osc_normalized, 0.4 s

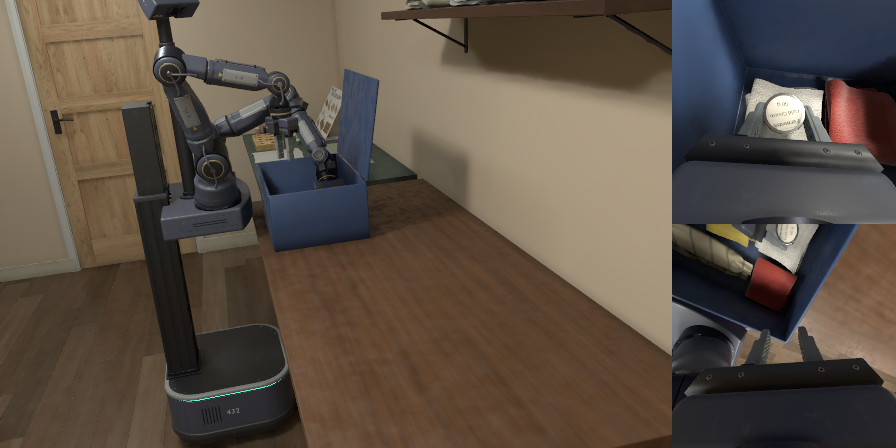R 289 -308 302, 0 0 -100, 50 -87 0, 40. L 445 -245 65, 0 -70 -72, -100 0 0, 53. Base. Camera 70 -2145 711, 18 93 -33, 97 -22 -8

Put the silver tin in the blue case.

[0.000, 0.000, 0.000, 0.000, 0.000, 0.000, 0.28, -0.003, 0.004, -0.030, 0.000, 0.000, 0.000, 0.18, 0.000, 0.000, 0.000]
